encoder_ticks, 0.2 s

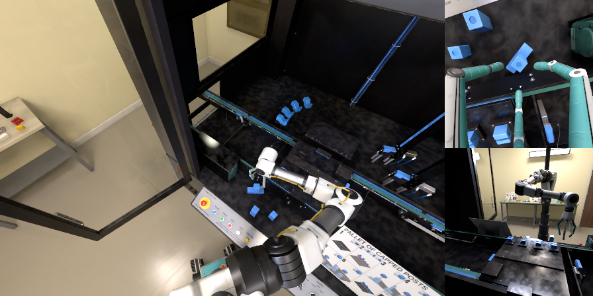R joints 32 73 -52 117 68 -80 54, 440 -414 179, 0 0 -100, 97 -24 0, 68, tips 0 -41 200, 35 20 200, -35 20 200. Torso joints 513. Base. Camera 42 -35 1277, 54 -18 -82, -33 -94 0
2407,2875,1458,3377,2818,1136,2664,68,0,-41,200,35,20,200,-35,20,200,513,0,0,2048

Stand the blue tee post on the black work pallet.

2401,2867,1445,3360,2806,1153,2791,68,0,-41,200,35,20,200,-35,20,200,512,0,0,2048
